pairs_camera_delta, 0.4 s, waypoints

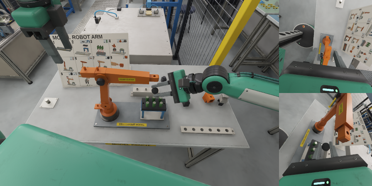R 67 -10 527, -79 15 60, -25 -97 -8, 26. L -219 -118 373, 0 61 79, 4 -79 61, 58. Base. Head 17 52. Camera 623, 0 -61 -79

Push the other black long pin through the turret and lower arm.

R: position x=-71 y=+82 z=-22 rotation rx=+20.2 ry=+1.8 rz=-5.6 grip=-26 | L: position x=-1 y=+0 z=+0 | base forward=+0 left=+0 turn_left=+0.0 | head pan=-0.1 tilt=+0.0
